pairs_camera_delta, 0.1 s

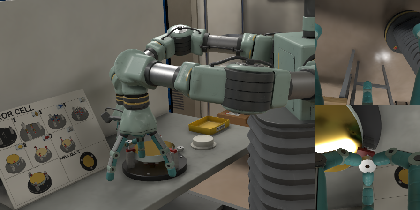R -97 135 1551, 6 96 27, -99 9 -7, 20, tips 0 -18 131, 16 8 132, -15 10 131. L -39 147 1089, 6 96 27, -2 -27 96, 142, tips 0 82 147, 71 -41 147, -71 -41 147. Base. Camera 647, -6 -96 -27

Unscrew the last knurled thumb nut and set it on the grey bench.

R: position x=+0 y=-1 z=+0 rotation rx=+0.0 ry=+0.1 rz=+0.0 grip=-15 thumb thumb_x=+0 thumb_y=+5 thumb_z=-2 index index_x=-7 index_y=-4 index_z=-4 middle middle_x=+8 middle_y=-3 middle_z=-5 | L: position x=+0 y=+0 z=+0 | base forward=+0 left=+0 turn_left=+0.0
